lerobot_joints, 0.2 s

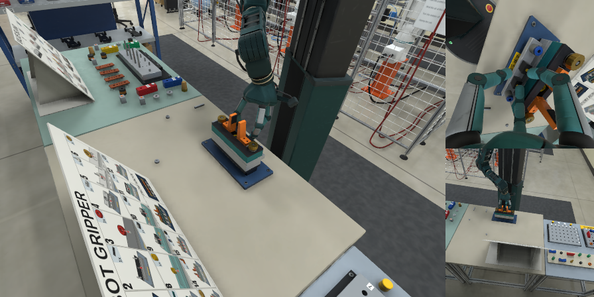R joints -77 -38 122 22 -94 48, 84 103 88, 21 25 -95, 87 41 29, 31, tips 0 -25 153, 21 12 152, -20 12 152. Torso joints 844. Base. Camera 267 658 551, -13 -72 -68, -99 15 4
{"j1.pos": -76.7, "j2.pos": -37.6, "j3.pos": 122.2, "j4.pos": 21.9, "j5.pos": -94.3, "j6.pos": 47.6, "grip.pos": 21, "thumb_x.pos": 0.0, "thumb_y.pos": -24.5, "thumb_z.pos": 152.7, "index_x.pos": 21.1, "index_y.pos": 12.2, "index_z.pos": 152.3, "middle_x.pos": -20.2, "middle_y.pos": 11.6, "middle_z.pos": 151.7, "t1.pos": 844.1, "forward.pos": 0.0, "left.pos": 0.0, "turn_left.pos": 0.0}

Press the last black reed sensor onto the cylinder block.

{"j1.pos": -77.3, "j2.pos": -38.5, "j3.pos": 126.0, "j4.pos": 22.4, "j5.pos": -96.8, "j6.pos": 49.2, "grip.pos": 22, "thumb_x.pos": 0.0, "thumb_y.pos": -24.5, "thumb_z.pos": 152.7, "index_x.pos": 21.4, "index_y.pos": 11.9, "index_z.pos": 152.3, "middle_x.pos": -22.1, "middle_y.pos": 12.6, "middle_z.pos": 152.7, "t1.pos": 843.8, "forward.pos": -0.1, "left.pos": 0.0, "turn_left.pos": 0.0}
